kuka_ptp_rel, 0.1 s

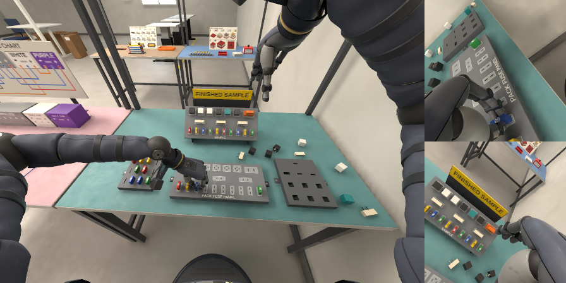R joints 105 34 -60 106 -104 111 -115, 494 -124 399, 0 0 -100, 100 0 0, 96, tips 15 -12 123, 21 106 124, 4 106 125, -13 107 122, -28 104 102. L joints 89 45 -107 118 94 -41 -24, 399 60 48, 2 2 -100, 3 100 2, 3, tips 15 -37 124, 24 -55 125, 9 -55 125, -10 -43 56, -22 -41 51. Torso joints 692. Base. Head 0 45. Camera 131 0 556, 71 0 -71, 0 -100 0

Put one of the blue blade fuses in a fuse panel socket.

R: PTP_REL {A1 0.02, A2 0.02, A3 0.03, A4 0.10, A5 0.04, A6 0.04, A7 0.08}
L: PTP_REL {A1 0.24, A2 0.15, A3 0.18, A4 0.27, A5 0.14, A6 -0.24, A7 0.14}
L: GRIP(0.0)
